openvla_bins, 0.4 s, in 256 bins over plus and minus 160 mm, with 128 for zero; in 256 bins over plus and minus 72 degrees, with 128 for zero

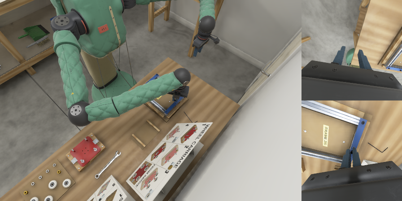R 142 -9 1018, -2 49 87, 97 21 -9, 7. L 300 -309 1128, -2 49 87, -68 63 -37, 40. Base. Camera 974, 2 -49 -87

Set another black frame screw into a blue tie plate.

132 130 131 128 128 128 0 128 128 128 128 128 128 92 128 128 128
